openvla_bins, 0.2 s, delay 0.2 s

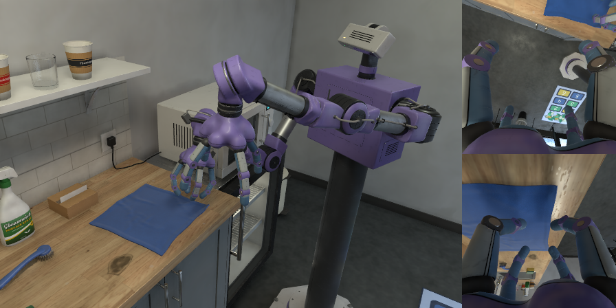R -151 144 1396, -21 97 12, 32 19 -93, 74, tips 0 -49 181, 45 0 179, 0 45 179, -45 0 179. L -21 58 983, -10 87 49, -49 -47 74, 195, tips 0 110 179, 110 0 179, 0 -110 179, -110 0 179. Camera 1772, 5 -89 -45

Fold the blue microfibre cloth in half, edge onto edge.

132 131 132 132 129 128 114 128 128 128 128 128 128 128 128 128 128 128 128 128 128 128 128 128 128 255 128 128 128 128 128 128 128 128 128 128 128 128
